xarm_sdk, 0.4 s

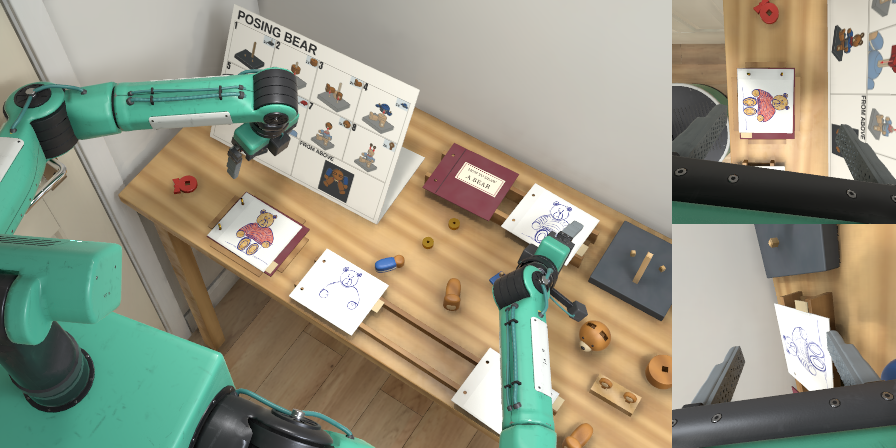R 728 -489 98, 83 -23 -51, -49 14 -86, 83. L 642 74 230, 6 29 -95, 92 -39 -6, 110. Base. Camera -145 -461 1522, 46 23 -86, 38 -92 -4
right.set_servo_cartesian([727.7, -489.1, 97.7, -120.9, 0.2, -105.6])
right.set_gripper_position(643)
left.set_servo_cartesian([641.5, 73.6, 229.7, -176.1, -17.0, 65.9])
left.set_gripper_position(850)
base.move(0.0, 0.0, 0.0)

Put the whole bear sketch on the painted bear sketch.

right.set_servo_cartesian([739.0, -493.3, 82.6, -120.8, 0.2, -105.6])
right.set_gripper_position(831)
left.set_servo_cartesian([641.3, 73.4, 229.9, -176.2, -17.0, 65.9])
base.move(0.0, 0.1, 0.0)
